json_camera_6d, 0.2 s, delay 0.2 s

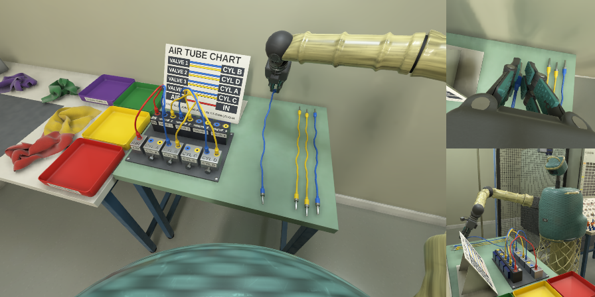R 219 -261 846, 20 21 96, 92 30 -26, 12. Camera 1446, 0 -65 -76
{"arm": {"position": [0.219, -0.261, 0.846], "rotation": [0.338, -0.932, 0.132, 0.919, 0.297, -0.258], "gripper": 0.012}}

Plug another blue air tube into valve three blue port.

{"arm": {"position": [0.188, -0.257, 0.807], "rotation": [0.487, -0.822, 0.294, 0.857, 0.385, -0.342], "gripper": 0.000}}
